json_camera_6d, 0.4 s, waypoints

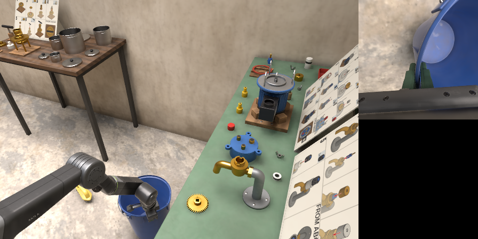R -140 485 1365, 1 71 71, -38 -65 66, 8. Base. Camera 1459, -6 -79 -61
{"arm": {"position": [-0.140, 0.485, 1.365], "rotation": [-0.927, 0.271, -0.260, -0.376, -0.654, 0.656], "gripper": 0.008}, "base": [0.000, 0.000, 0.000]}

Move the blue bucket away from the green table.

{"arm": {"position": [-0.140, 0.476, 1.357], "rotation": [-0.927, 0.269, -0.262, -0.375, -0.656, 0.655], "gripper": 0.001}, "base": [0.000, 0.000, 0.000]}
